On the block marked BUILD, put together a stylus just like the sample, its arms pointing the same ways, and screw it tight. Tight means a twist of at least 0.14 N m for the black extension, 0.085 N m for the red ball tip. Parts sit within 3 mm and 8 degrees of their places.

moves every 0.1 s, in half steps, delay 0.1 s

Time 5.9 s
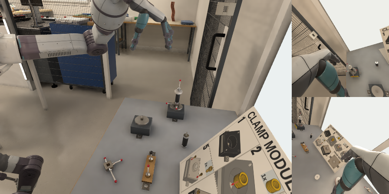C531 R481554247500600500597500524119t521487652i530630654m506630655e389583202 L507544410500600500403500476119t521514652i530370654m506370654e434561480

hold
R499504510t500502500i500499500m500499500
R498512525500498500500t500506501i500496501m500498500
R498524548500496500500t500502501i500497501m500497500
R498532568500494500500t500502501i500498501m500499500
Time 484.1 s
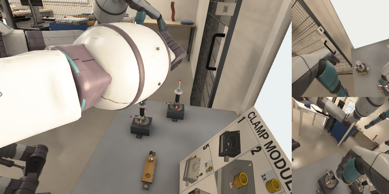C531 R500589384498600506469494595000t522549652i529558651m505568654e449526266 L505544430500600500403500476119t521514652i530370654m506370654e431560501

R499504507t501511496i500499500m501496499
Rt500506498i500502501m501498499
Rt499502499i500505502m501499500
hold
hold
hold
Rt500504499
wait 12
R501504501497500500500t500503500i500504502m500499500
R503502500494500500500t500501500i500501501m500499500
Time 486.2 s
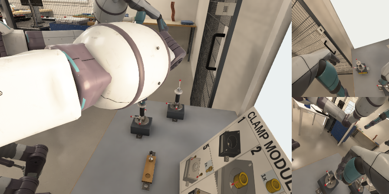C531 R499589384498600506469494595000t522546653i529558651m506568654e449526267 L505544430500600500403500476119t521514652i530370654m506370654e431560501

R503502500t500499500i500500499m500500499
Ri500500499m500500499
Rt500499500i500501500m500501500
Rt500499499i500502500m500502500
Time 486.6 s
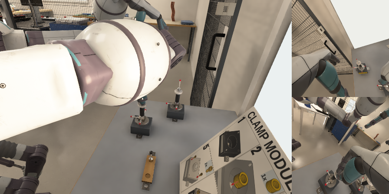C531 R500589384498600504469496595000t521545653i530558651m506569654e449525267 L505544430500600500403500476119t521514652i530370654m506370654e431560501

Rt500498499i500503500m500503500
Rt500499500
hold
Ri500502501
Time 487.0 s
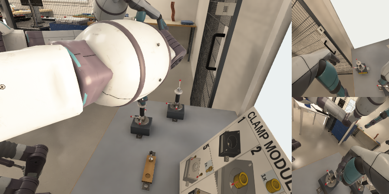C531 R500589384498600504469496595002t521544652i530560651m506572654e449525267 L505544430500600500403500476119t521514652i530370654m506370654e431560501

Rm501500500
Ri500503501
hold
hold
Ri499503502
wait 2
Rt501501500m499499501
hold
Rt500498500i500508502m499502500
R500500503t500493500i501518503m500507500
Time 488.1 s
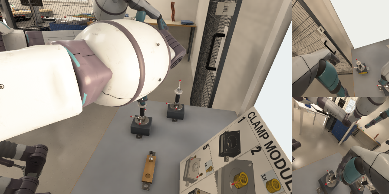C531 R499589384498600504469496595003t521544653i529560651m506573655e449525267 L505544430500600500403500476119t521514652i530370654m506370654e431560501

Rt500493500i501525504m500509500
Rt500494500i501525503
Ri500507501m500502500
Ri500497500
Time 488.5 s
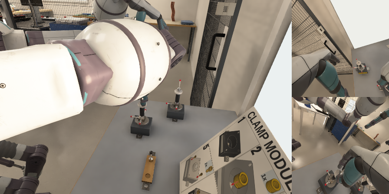C531 R499588384498600504469496595022t521538653i530581655m505580655e449525267 L505544430500600500403500476119t521514652i530370654m506370654e431560501

Ri500494500
Ri500496500
hold
hold
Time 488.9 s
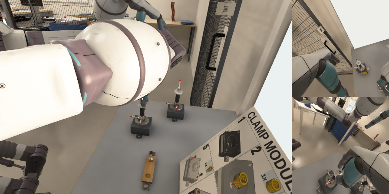C531 R499589384498600504469496595025t521536653i530580655m505581655e449525267 L505544430500600500403500476119t521514652i530370654m506370654e431560501

R501500501500494500500t500496501i500504500m500504500
R503498503500488500500t500498501i500502500m500502500
R504498504500482500500t500495501i500505500m500505500
R506496506500476500500t500499500i500501500m501500500
R507496507500472500500t500496500i500504500m500503500
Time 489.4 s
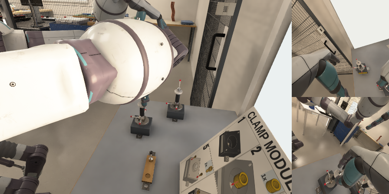C531 R500588384498600504464496593030t521533654i530583655m505583655e450525269 L505544430500600500403500476119t521514652i530370654m506370654e431560501

R507496507500470500500t500500499i500499500m500499500
R504498507501474501500t500497500i500503500m500503500
R504498504500480500500t500494500i500506500m500506500
R503498503500490500500t500491500i500509500m500510500
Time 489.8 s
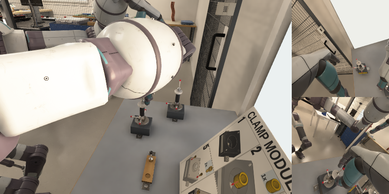C531 R501588386498600504445495584034t521531653i530585655m506585655e455527275 L505544430500600500403500476119t521514652i530370654m506370654e431560501

Rt500489500i500510500m500511500
Rt500489500i500511500m500511500
Rt500492500
hold
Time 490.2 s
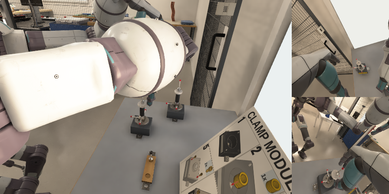C531 R501587386497600504442495581059t521519653i530597655m506598655e456527277 L505544430500600500403500476119t521514652i530370654m506370654e431560501

hold
Rt500497500i499503500m500498499
Rt500491501i497511501m500481491
Rt501482501i495516501m501464473
Rt500477499i493522498m502460452
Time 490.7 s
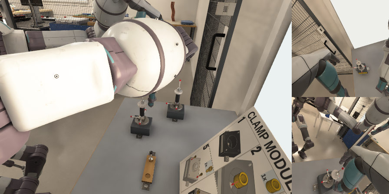C531 R501587386497600504442495581068t521513653i529604655m506600654e456527277 L505544430500600500403500476119t521514652i530370654m506370654e431560501

Rt501481497i495514497m503473451
Ri497509497m502489472
Rt500496499
Rm500500495
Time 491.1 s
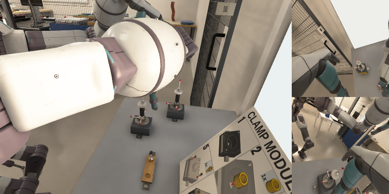C531 R501587386497600504442495581083t522488652i522627653m508555598e456527277 L505544430500600500403500476119t521514652i530370654m506370654e431560501

hold
hold
R500500500500498500500t500505502i499495502
R500502500500496500500t500506502i499492502
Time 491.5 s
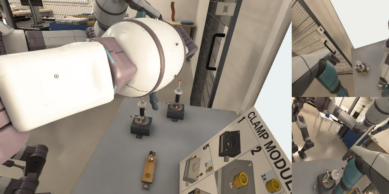C531 R501587386497600504442495581085t521486652i522629653m508555593e456527277 L505544430500600500403500476119t521514652i530370654m506370654e431560501

R500502500500494500500t500509501i500490501
R500502500500492500500t500506500i500492500
R500502500500488500500t500506500i500496500
R497504500500486500500t500507499i500495500
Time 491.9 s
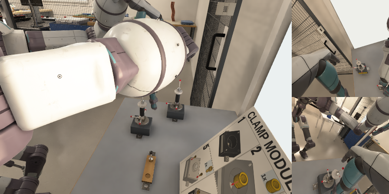C531 R501587386497600504439495579070t522496654i521618654m508555593e456527278 L505544430500600500403500476119t521514652i530370654m506370654e431560501

R497504500499484501500t500509500i500494500e510510515
R499502499499482501500t500511500i500494500
R500502497500482500500t500511500i500493500
R501500499500482500500t500511500i500493500
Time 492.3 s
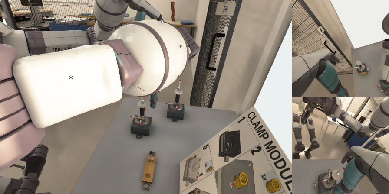C531 R501588386496600504430495571057t522505653i521611654m508555593e458529280 L505544430500600500403500476119t521514652i530370654m506370654e431560500

R499502499500482500500t500510500i500491500
R499504501500480500500t500510500i500491500
R499504499500482500500t500509500i500490500
R499504499499482501500t500509500i501489500
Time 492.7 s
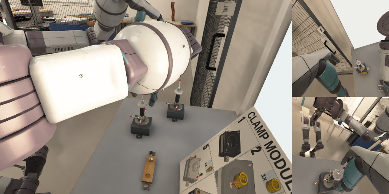C531 R501588386496600504422495562039t522518653i521601654m508555593e460529284 L505544430500600500403500476119t521514652i530370654m506370654e431560500

R499502499499484501500t500509500i501489500
R499502501500484500500t500509500i501489500
R500502500500488500500t500509500i501489500
R499502499500490500500t500499500i500499500
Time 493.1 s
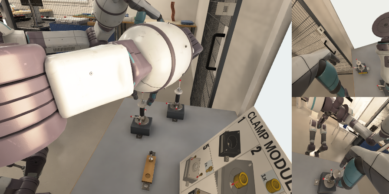C531 R500589385495600503415494552022t521529653i522588655m508554593e461530287 L505544430500600500403500476119t521514652i530370654m506370654e431560500

R499502499499492499500t500505499i500495499m500500498
R499502499499494499500t500501500i500499500m500500499
R500500500t500504500i500497500m500499500
Rt500503500i500498500m500500501
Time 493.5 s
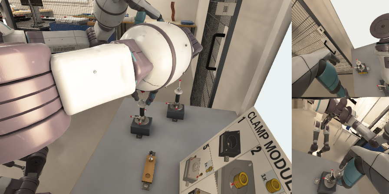C531 R500589385496600503412495547015t521533653i523582654m508555592e462530288 L505544430500600500403500476119t521514652i530370654m506370654e431560500

Rt500504499i500497499
Rt501511497i502490497m500500497
Rt502517495i503484495m500499496
Rt501516496i502485496m500500496
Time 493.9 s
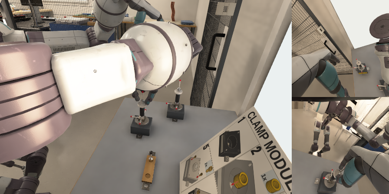C531 R500589385496600503412495547006t522539652i524577653m509554592e462530288 L505544430500600500403500476119t521514652i530370654m506370654e431560500

Rm500500496
Ri501490497m500500496
Rt501510497i501492498m500500496
Rt501505498i501496499m500500499
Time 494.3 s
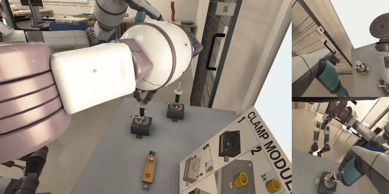C531 R500589385496600503412495547000t522544652i525571652m509554586e462530288 L505544430500600500403500476119t521514652i530370654m506370654e431560500

R500500503t500500499i500501500m500500502
R500498503t500499500
Ri500501500m500500502
Rt499500500i500501500
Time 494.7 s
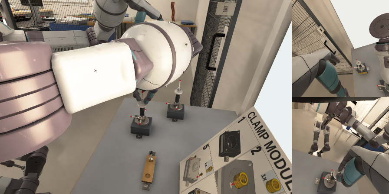C531 R500589385496600503412495547001t522542652i525573653m509554587e462530288 L505544430500600500403500476119t521514652i530370654m506370654e431560500

Rt500499500
Rt499496501i499504502m500500506
Rt500501500i499503501m500500505
Rt500509498i500495499m500500501
Rt501518495i502486495m500500496
Rt500496501i500502501m500500501
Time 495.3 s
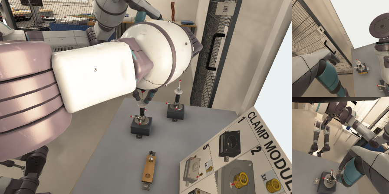C531 R500589385496600503412495547002t522542652i524575654m509554592e462530289 L505544430500600500403500476119t521514652i530370654m506370654e431560500

Rt501500500i499503501m500500502
Rm500501500
Rt500503500i500499500m500500497
Rm500500497
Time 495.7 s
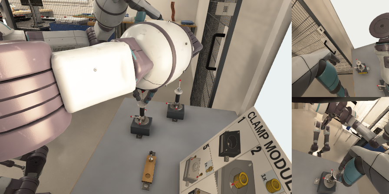C531 R500589385496600503412495547002t522542652i524575654m509554591e462530289 L505544430500600500403500476119t521514652i530370654m506370654e431560500

R500500500i500498500m500500497
Rt500503500
Rt500503499i500498499m500500498
Rt500504499
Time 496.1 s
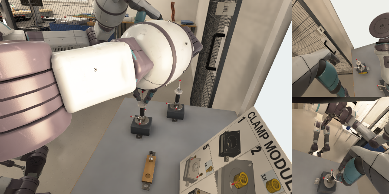C531 R500589385496600503412495547000t522543653i524573654m509554587e462530289 L505544430500600500403500476119t521514652i530370654m506370654e431560500

Ri500498500
hold
Rt500502500i500499500
Rt500499500i500500499
Ri500501499
Rt500499500i500502500
Rt500499500
Rt500498500i499503500
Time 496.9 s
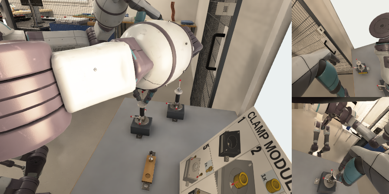C531 R500589385496600503412495547001t521542653i524573653m509554586e462530289 L505544430500600500403500476119t521514652i530370654m506370654e431560500

Rt500497500
Ri500501500
Rt501497500i500502501m500500502
Rt500497500i499503501m500500503
Ri499504501
Rt500498501m500500503
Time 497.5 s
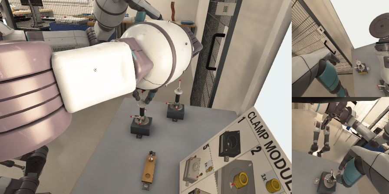C531 R500589385496600503412495547008t522537653i524577654m509554588e462530289 L505544430500600500403500476119t521514652i530370654m506370654e431560500

Rm500500503
R500502500i500501500
R500504500m500500502
R501506499
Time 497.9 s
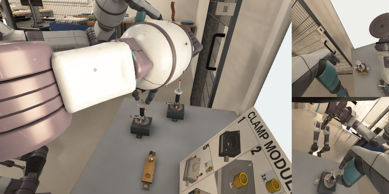C531 R500589385496600503412495547012t521535654i523580655m509554592e462530289 L505544430500600500403500476119t521514652i530370654m506370654e431560500

hold
hold
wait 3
R500502503t500503499i500499500
Rt500507499i500496500
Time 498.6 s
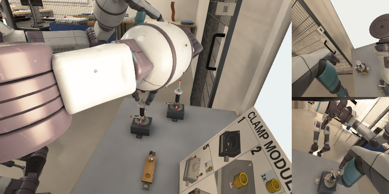C531 R501590385496600503412495547012t521535654i523581655m509554592e462530289 L505544430500600500403500476119t521514652i530370654m506370654e431560500

Rt500506500
Ri500496500
Rt500503500i501496500
Rt500505500i501496500
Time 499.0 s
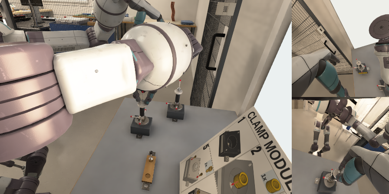C531 R501590386496600503412495547004t521541653i524576655m509554593e462530289 L505544430500600500403500476119t521514652i530370654m506370654e431560500

Rt500500499i501496500
Rt500499500i500496500
Rt501509498i501493498m500500499
Rt502518495i502485495m500500496
Rt503525491i504479491
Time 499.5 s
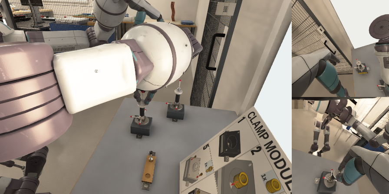C531 R501590386496600503412495547001t521542653i524573655m509554592e462530289 L505544430500600500403500476119t521514652i530370654m506370654e431560500

Rm500500496
Rt503524491i504478491m500500496
Rm500500496
Rm500500496
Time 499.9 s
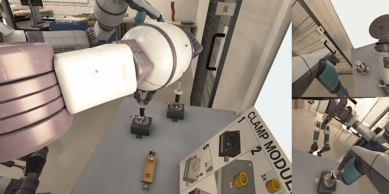C531 R501590386496600503412495547000t521544653i525572655m509554587e462530289 L505544430500600500403500476119t521514652i530370654m506370654e431560500

hold
Rm500500496
hold
hold
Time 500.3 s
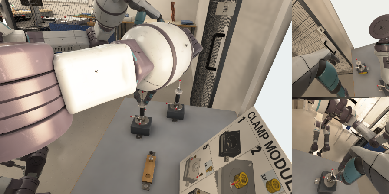C531 R501590386496600503412495547000t521544653i526572655m509554583e462530289 L505544430500600500403500476119t521514652i530370654m506370654e431560500

Rt504524491m500501498
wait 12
Rt505524492i502479492m500501499
hold
R499498499499504501500
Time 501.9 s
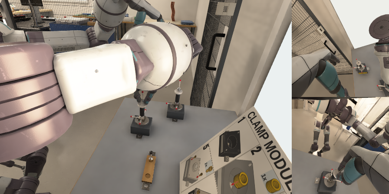C531 R501590386496600503412495547000t521544653i524572655m509556579e462530289 L505544430500600500403500476119t521514652i530370654m506370654e431560500

R499498499499516501500
R499498499499530501500
R500498497499540501500
R500498497499544501500
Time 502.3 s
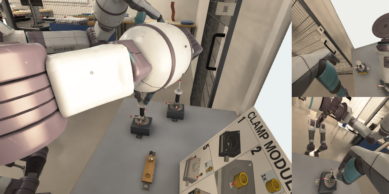C531 R501590386495600502419495558000t520544653i524572655m509556578e461530287 L505544430500600500403500476119t521514652i530370654m506370654e431560500

R500498497500550500500
R500498497500554500500
R499498499499556501500
R500498500499554501500t510523491
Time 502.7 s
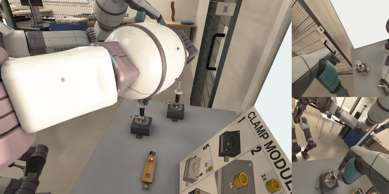C531 R501590385496600502443496582000t517545653i524572655m509556578e456528278 L505544430500600500403500476119t521514652i530370654m506370654e431560500

R500498500500546500500
R500498500500534500500
R497498497501520501500
R497498497501510501500t514523492
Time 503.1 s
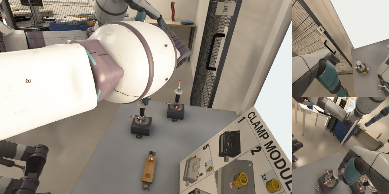C531 R501590386496600501468497595000t516545652i524571654m509556578e452525271 L505544430500600500403500476119t521514652i530370654m506370654e431560501

R497498500500498500500
hold
hold
hold
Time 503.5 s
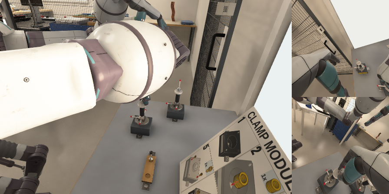C531 R501590386496600501468497595000t516545653i524571654m509556578e451525271 L505544430500600500403500476119t521514652i530370654m506370654e431560500

Rt514524491i503481492
hold
hold
Rt515524491
hold
hold
hold
hold
R494500497
Rt515524491i503482493
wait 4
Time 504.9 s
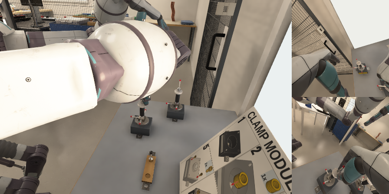C531 R502590386497600501468498595000t519546653i524570654m509556578e451525271 L505544430500600500403500476119t521514652i530370654m506370654e431560500

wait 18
R497498500500500500500
hold
R496498499
Rt502522491i503481492
Rt502521492
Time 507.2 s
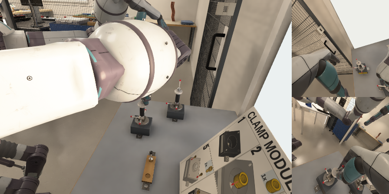C531 R503590386498600501468498595000t522546653i524570654m509556578e452525272 L505544430500600500403500476119t521514652i530370654m506370654e431560500

Rt501510497i502491497
Rt501500500i500499500
Rt501499500i500501500
Rt502499500
Rt502499500i500500499
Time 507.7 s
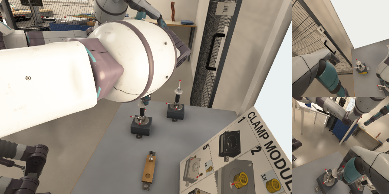C531 R502590386497600501468498595000t520545653i524571655m509556578e452525271 L505544430500600500403500476119t521514652i530370654m506370654e431560500

Rt502499500i500501500
Rt501495500i499505500m500500502
Rt501490500i499510500m500499506
Ri499510500m500496507
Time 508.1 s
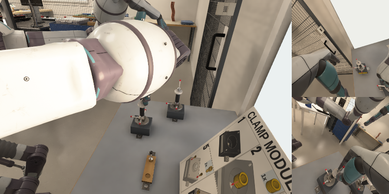C531 R502590386497600501468498595002t522542653i524574654m509556579e451525271 L505544430500600500403500476119t521514652i530370654m506370654e431560500

Rt500495500i500505500m500499505
Ri500500501m500500503
Rm500500503
R497500500m500500503
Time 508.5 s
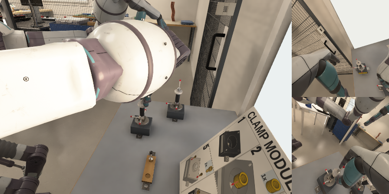C531 R502590386497600501468498595014t522534653i523583655m509554586e451525271 L505544430500600500403500476119t521514652i530370654m506370654e431560500

R494498500500500503500m500500503
R494498500500496503500m500500503
R497500500500490500500
R500502500501482499500m499500503
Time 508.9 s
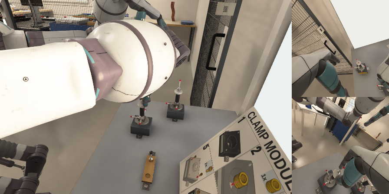C531 R501589386496600502468497595013t522534653i523582655m509554589e452525271 L505544430500600500403500476119t521514652i530370654m506370654e431560500

R500500500500478500500
R499498499500474500500m500501502
R497498500499470499500m500501501
R497500500500468497500
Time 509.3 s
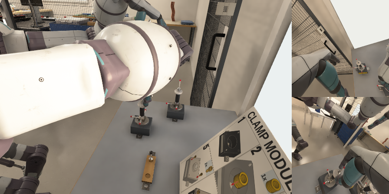C531 R501590386496600501456497590013t522534653i523582655m508554592e454526274 L505544430500600500403500476119t521514652i530370654m506370654e431560500

R499500501499468499500
R500500500499468499500
R499500501499466499500
R499500501500468500500
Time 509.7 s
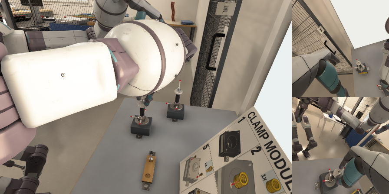C531 R501589385498600501435498576014t522534653i523581655m508554593e457527279 L505544430500600500403500476119t521514652i530370654m506370654e431560500

R499500501500468500500
R499502499499470499500
R499502499499472499500
R497502500499476499500
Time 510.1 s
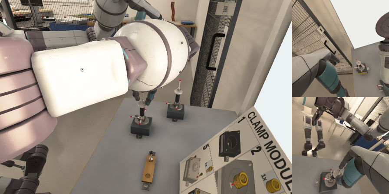C531 R500589385498600501420498560014t522534653i523581655m508554593e460528285 L505544430500600500403500476119t521514652i530370654m506370654e431560500

R499502501499480499500
R499502501500486500500
hold
hold
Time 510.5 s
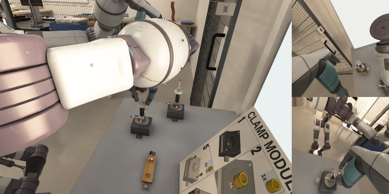C531 R500590385499600500412499548014t522534653i523581655m508554593e462528288 L505544430500600500403500476119t521514652i530370654m506370654e431560500

hold
hold
R501500499499500499500
hold
hold
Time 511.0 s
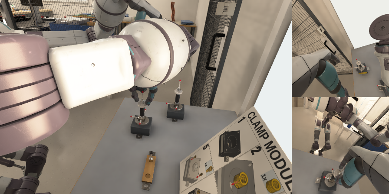C531 R500590385499600500412499548014t522534653i523581655m508554593e462528288 L505544430500600500403500476119t521514652i530370654m506370654e431560500

hold
Rt499503500i500495500
Rt499505500i500493500
Ri501493500
Rt500504500i501493500
Rt500504500i501493500
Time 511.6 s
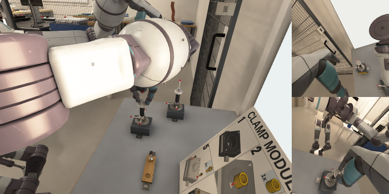C531 R500590385499600500412499548007t521538653i524575655m508554593e462528289 L505544430500600500403500476119t521514652i530370654m506370654e431560500

Rt501504500i501493500
R500500500t500504500i500498499
Rt500504499i501492498
Rt501512496i502484494m500500496
